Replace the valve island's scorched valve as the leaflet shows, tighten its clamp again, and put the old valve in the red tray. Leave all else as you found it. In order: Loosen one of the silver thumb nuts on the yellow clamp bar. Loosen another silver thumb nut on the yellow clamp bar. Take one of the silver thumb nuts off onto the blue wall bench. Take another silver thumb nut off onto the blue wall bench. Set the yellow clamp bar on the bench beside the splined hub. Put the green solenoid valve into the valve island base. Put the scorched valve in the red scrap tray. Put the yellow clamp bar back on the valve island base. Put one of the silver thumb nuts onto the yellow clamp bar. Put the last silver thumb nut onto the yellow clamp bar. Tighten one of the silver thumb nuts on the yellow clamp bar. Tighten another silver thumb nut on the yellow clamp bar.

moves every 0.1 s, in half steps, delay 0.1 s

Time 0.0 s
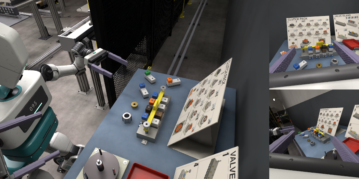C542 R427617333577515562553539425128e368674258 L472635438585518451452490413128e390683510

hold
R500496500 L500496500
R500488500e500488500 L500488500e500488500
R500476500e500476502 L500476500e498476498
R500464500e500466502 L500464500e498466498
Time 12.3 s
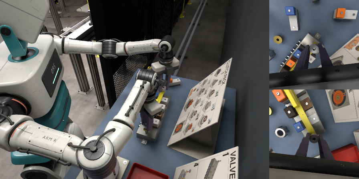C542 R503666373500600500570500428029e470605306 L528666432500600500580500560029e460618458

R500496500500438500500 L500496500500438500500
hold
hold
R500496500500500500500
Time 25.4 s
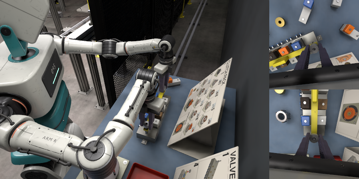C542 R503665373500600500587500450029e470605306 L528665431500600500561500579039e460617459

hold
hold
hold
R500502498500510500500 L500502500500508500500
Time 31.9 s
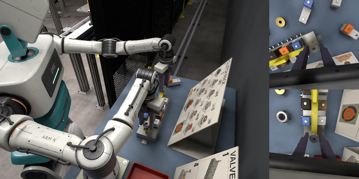C542 R503664373501600500587499450038e470604306 L528664431500600500561500579038e460617458

R500500498500550502500 L500502502500550500500
R500500500500594500500 L500502500500594500500
R500502500500614500500e500500500 L500500500500612500500
R500502500500616500500 L500500500500616500500
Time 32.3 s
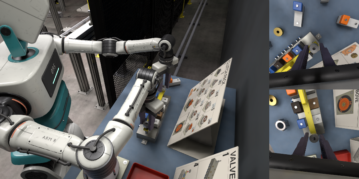C542 R503664373500600500562500422038e470605306 L528665431500600500586500551038e460616459

R500500500498616500500 L500500500500616500500
R500500500498618500500e500498502 L500500500500616500500e500498504
R500500500500618500500 L500500500500618500500
R500500498500616500500 L500500500500618500500
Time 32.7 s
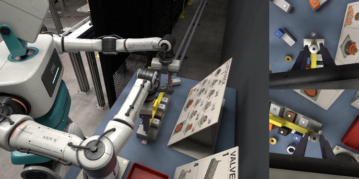C542 R503664373500600500478500403038e470604306 L528665432500600500594500466038e461614461

R500500500500616500500 L500500500500616500500
R500500500500618500500e500500500 L500500500500616500500
R500500500498618500500 L500500500500618500500
R500500500498616500500 L500500500498618500500
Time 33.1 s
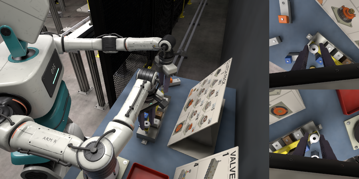C542 R503664373500600500410500457038e470605306 L528665431500600500531500405038e461612462

R500502500500616500500e500502500 L500502500498616500500
R500500500500616500500 L500500500500616500500
R500500500500616500500 L500500500500616500500e500500500
R500500500500618500500e500502500 L500500500500616500500
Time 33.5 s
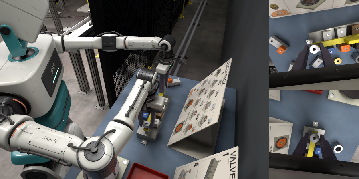C542 R503664373500600500415500553038e470606306 L528665432500600500436500423038e461610463

R500500500500618500500 L500500500500618500500
R500500500500616500500e500500500 L502498500500618500500
R498502500500616500500 L500500500500616500500
R500500500500618500500 L500502500500616500500
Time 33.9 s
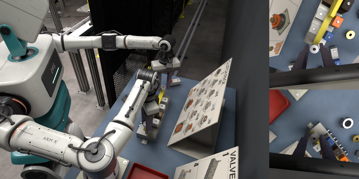C542 R503665373500600500489500599038e470606306 L528665432500600500400500502038e461609463

R500500500500618500500e500502500 L500500500500616500500
R500500500500608500463 L500500500500608500463
R500500500502566500500 L500500500500568500500
R500500502502522500500
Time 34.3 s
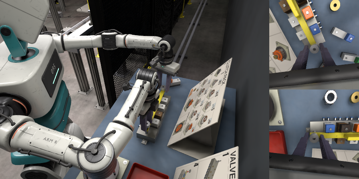C542 R503665373500600500561500579038e470607306 L528665431500600500429500570038e461608464

R500500500500504500500
L500500500500500502500
hold
R502500500500490500500 L500500500500492500500
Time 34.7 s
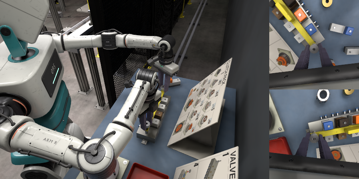C542 R503665373500600500569500573029e470607306 L528665432500600500437500577029e461608464

R502500500500450500500 L500500500500450500500
R502500500500406500500e500494500 L500500500500406500500
R502500500500386500500 L500498500500386500500
R502500500500382500500 L500498500500384500500e500510496
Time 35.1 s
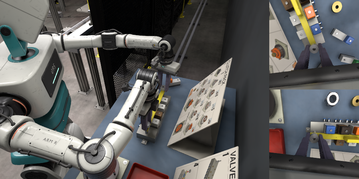C542 R503665373500600500537500593029e470607306 L528665432500600500413500549029e461608464

R502500500500382500500e502492504 L500498498500384500500
R502500502500382500500 L502498498500382500500
R502498502500382500500 L502498498500382500500
R502498502500382500500 L502498500500384500500
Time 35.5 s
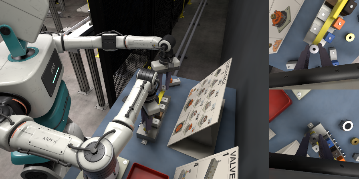C542 R503665372500600500442500581029e470606306 L528665432500600500412500452029e461610463

R502498502500382500500e500496500 L502498500500384500500
R502498502502380500500 L502498500500382500500
R500498502502380500500 L502498500500382500500
R500498502500382500500e500494500 L502498500500384500500
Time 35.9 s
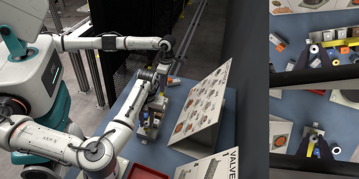C542 R503665372500600500400500504029e470606306 L528665432500600500483500401029e461611462

R500498502500382500500 L502496500500384500500e498514492
R500498502502382500500 L502496500500382500500
R500498502500384500500e500496500 L502496500500382500500
R500498502500384500500 L502496500500384500500
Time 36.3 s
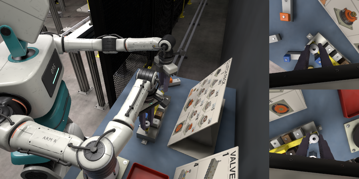C542 R503665372500600500427500432029e470605306 L528665432499600500558500418029e461613461

R500496502500382502500 L502496500500384500500
R500496502500382502500 L502496500500382500500
R500496502500384500500e500490498 L502496500502382500500
R500496502500384500500 L502496500502384500500
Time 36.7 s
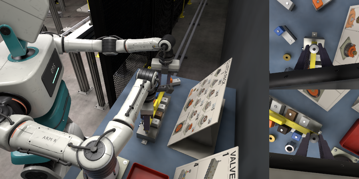C542 R503664373500600499518499402029e470604306 L528665432500600500600500505029e460615460

R500496500500382500500 L502496500500384500500
R500496500500390500500 L500496500500390500500
R500496500500434500500 L500496500500432500500
R500502500500478502500 L500500500500478500500
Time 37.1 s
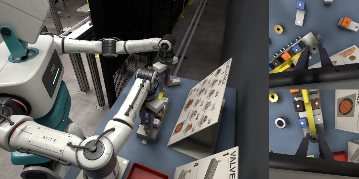C542 R503664373501600500581499442029e470604306 L528664432500600500568500573029e461616459

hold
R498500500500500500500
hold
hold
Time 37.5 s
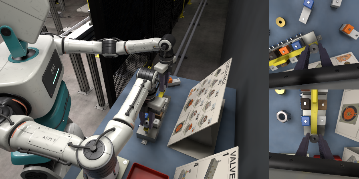C542 R503664373500600500587500450029e470604306 L528664432500600500561500579029e461617459

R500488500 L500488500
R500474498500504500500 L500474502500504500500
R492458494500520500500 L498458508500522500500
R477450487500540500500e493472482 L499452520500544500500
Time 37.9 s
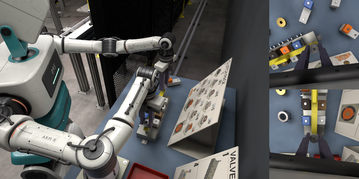C542 R503660372500600500585500447029e470602305 L528660432500600500564500577029e461614459

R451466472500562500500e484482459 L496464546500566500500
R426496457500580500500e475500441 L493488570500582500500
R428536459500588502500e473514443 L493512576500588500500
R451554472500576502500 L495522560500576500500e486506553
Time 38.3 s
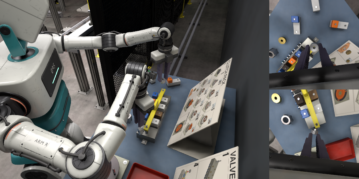C542 R491656366502600500548500412000e465601294 L527655443500600500594500533029e459612469

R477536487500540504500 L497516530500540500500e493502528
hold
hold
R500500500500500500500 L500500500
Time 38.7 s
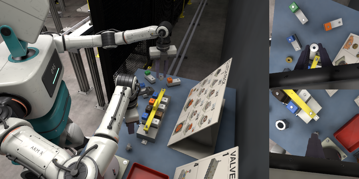C542 R487662363500600500523500403000e464603291 L526657449500600500600500508029e458612473

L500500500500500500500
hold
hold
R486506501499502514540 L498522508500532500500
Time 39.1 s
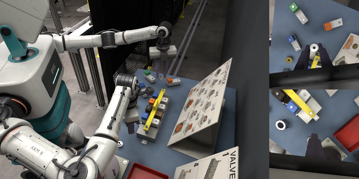C542 R487662363500600500523500403000e464603291 L526657449500600500600500508029e458612473

R470514499495504528540 L499544516500562500500
R462520500494504538540 L499560518500576500500
R458522500494506544540 L499562512500582500500
R460524500492506546540 L500562506500584500500
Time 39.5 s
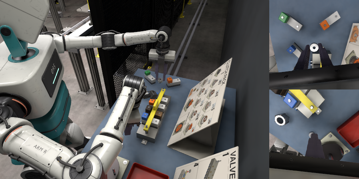C542 R480665363477597497520502402002e466607296 L526668452500600500592500462029e456617476

R462528500490506546529e516518539 L500562502500582498500
R468530501490506546500e516504541 L500562500500570498500
R478530501492506544500e516502545 L500558500500554500500
R488532499493504532500e512514540 L500546500500532500500
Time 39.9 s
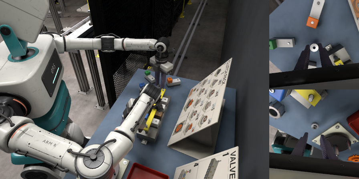C542 R472671363444583493514501401042e470609306 L526681453500600500557500418029e455622477

R494532498495502518500 L500530500
R498530500 L500530500
R504524500498500502500
R504514500500500500500
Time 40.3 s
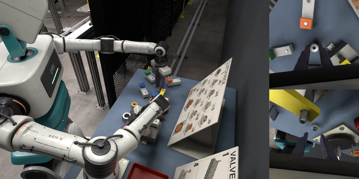C542 R471677363434575491513500401042e471613310 L526684453501600500549500413029e455622477

hold
hold
hold
hold
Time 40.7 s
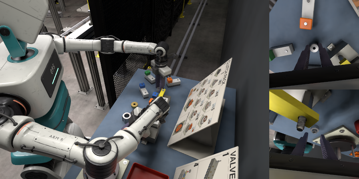C542 R471679363434575491513500401042e471614310 L526684453501600500549500413029e455622477

hold
R506502502
hold
R504502502
hold
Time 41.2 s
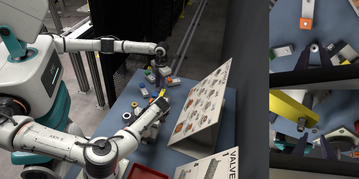C542 R471679363434575491513500401042e471614310 L526684453501600500549500413029e455622477

hold
R502516500
R502532500
R502534500
R502524500500500500460
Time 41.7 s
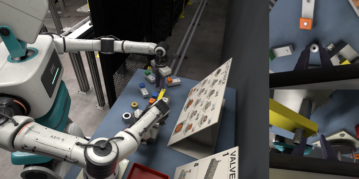C542 R471684363434575491513500401042e471616311 L526684453501600500549500413029e455622477

R502514500500500500460
R502506500500500500460
hold
R504500500500500502469
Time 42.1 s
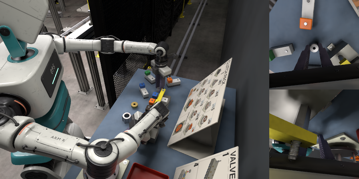C542 R471686363434575491513500401029e470617311 L526684453501600500549500413029e455622477

hold
R502500502
R502490502
R502478502498500496500
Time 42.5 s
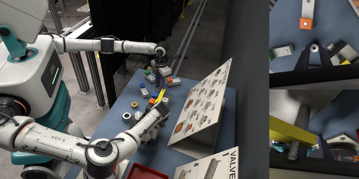C542 R471685363433574492513500401029e470617312 L526684453501600500549500413029e455622477

R502478502487506479500e501462482
R502484502476512461500
R504486502472516451500
R504488502472518447500
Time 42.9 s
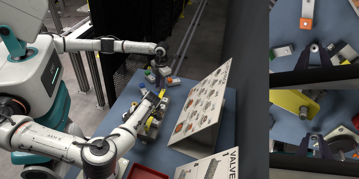C542 R471680363454588484503483401029e471608307 L526684453501600500549500413029e455622477

R508490506474520447500
R512492509476522445500
R516496509478522445500e507456532
R519500511481520443500e510466548
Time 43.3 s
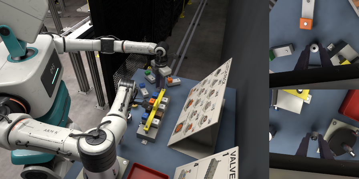C542 R472678364487595472480470407029e471601309 L526684453501600500549500413029e455622477

R519504511483520441500e510476556 Le498512496
R517508511487520441500
R516512509489520440500
R514512509491520438500e504492590
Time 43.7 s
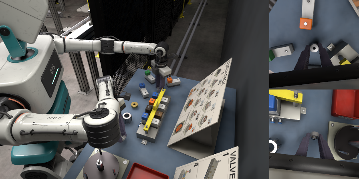C542 R476679366525589461453476415029e473595321 L526684453501600500549500413029e455623476

R510516506495518438500e497492604
R508518502497514442500e489502607
R504522500498510462500e489508577
R502522502499504484500e492504544
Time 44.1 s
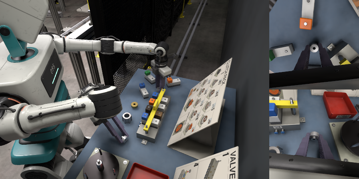C542 R478683367557568453437499422029e472595346 L526684453501600500549500413029e455623476

R502514500
R502506500
hold
hold
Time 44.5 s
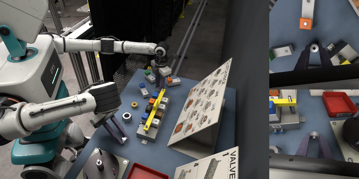C542 R478685367557567453437500423029e472595348 L526684453501600500549500413029e455623476

R502502502500502500513
hold
hold
hold
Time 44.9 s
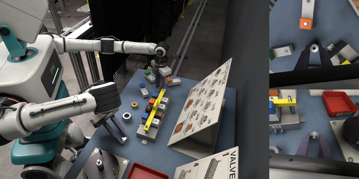C542 R478685367557567452436500423029e471595348 L526684453501600500549500413029e455623476

hold
hold
R502502500504500506500
R496498502523500531500 L498512500
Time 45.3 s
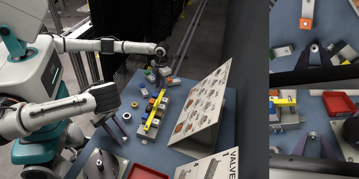C542 R478685367556568453436500423042e472595347 L526684453501600500549500413029e455623476

R490492506545500556500 L498502498
R490488508555500566500 L498500498
R492486508559500567500
R498488506559500569500
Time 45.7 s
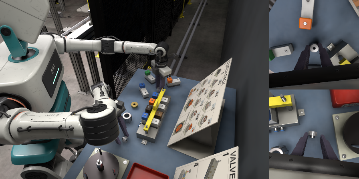C542 R475683369516598485436499423042e470590309 L526684453500600500549500413029e454623477

R502492502557500570500
R504494498557500568500
R506492496557500566500
R506488496559502565500
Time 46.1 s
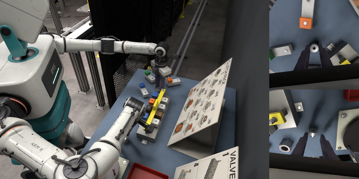C542 R476681368465590527437499423042e462604287 L525684453500600500549500413029e454623477

R506486498555500562500
R504490498534500537500
R500496502513500511500
hold
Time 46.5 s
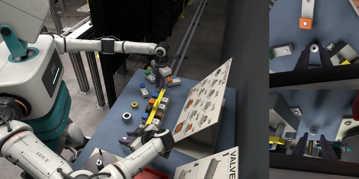C542 R477679368442565549436501423042e461615288 L526684453500600500549500413029e455623477

hold
R500502500498500500500
hold
R500510500498498500500
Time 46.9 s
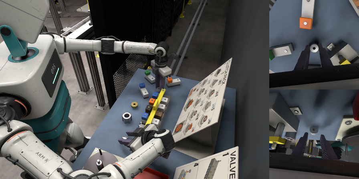C542 R477679368442565548436500423042e461615288 L526684453500600500549500413029e454623477

R500524502498494500500
R500532504e511508520
R500528502500498500500
R500518500500498500460
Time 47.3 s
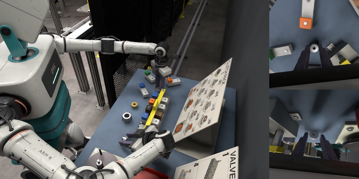C542 R477684368440565546438499421042e462616291 L526684453500600500549500413029e454623477

R500510500500500500460
R500502500500500500460
hold
R500500500500500500490
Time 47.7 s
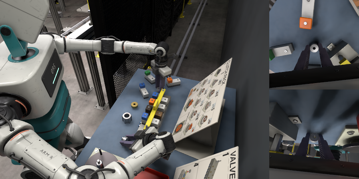C542 R477685368440565546439499421029e463617292 L526684453500600500549500413029e454623477

R500500500500500500490
R500496500500500498490
R500486500
R502482500489502486500
R502490500473500467500
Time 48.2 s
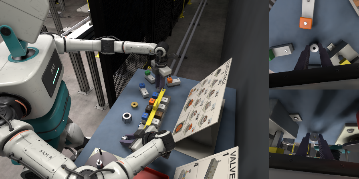C542 R477683368443570544438500421029e462614290 L526684453500600500549500413029e454623477

R502494498462500452500
R504496496458500446500e504428496
R504494498458500448500
R504494498458500448500
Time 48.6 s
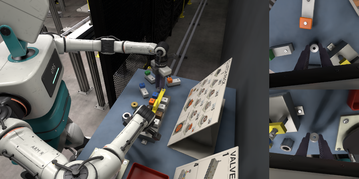C542 R478682368477596518438499421029e463600290 L526684453500600500549500413029e454623477

R504498496458500448500
R502502496458500448500e532448585
R504504498458500448500
R506504498458500448500
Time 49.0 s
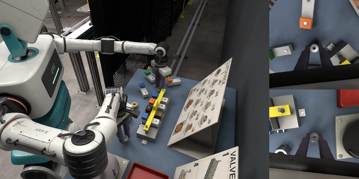C542 R479682367517598486439499421029e469588307 L526684453500600500549500413029e455623477

R506506496458500448500
R504504496460500446500
R502506500468500457500
R500514502485500481500
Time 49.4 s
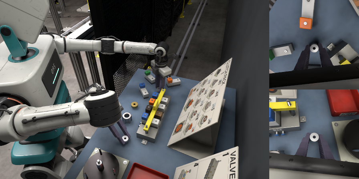C542 R479683367549579462439500421029e473588331 L526684453500600500549500413029e455623477

R500516500496502496500
hold
hold
hold
hold
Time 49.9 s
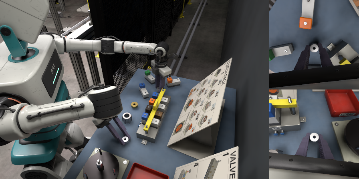C542 R480685367552574458438499422029e473592340 L526684453500600500549500413029e454623477

R500502500502500500515 L500500500500500500515
hold
hold
hold
hold
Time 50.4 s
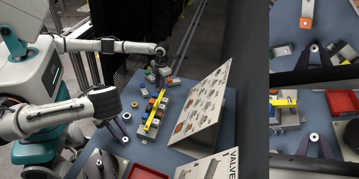C542 R480686367552575459438500422044e473592340 L526684453500600500549500413044e454623477

hold
R500496500 L500496500
R500476500 L502472500
R500450498500498502494 L502442500500504500500
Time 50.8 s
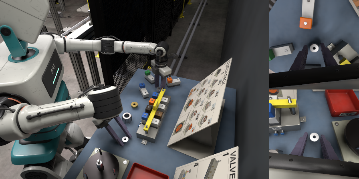C542 R480685367552575459438500422044e473592340 L526683453500600500549500413044e454623477

R498424494502494506500e490436460 L502412498498518492500
R499408488505490512500 L502394492493534484522
R502410466507486516500 L495392468495542480500
R505422440509484518500 L485408437497544480500
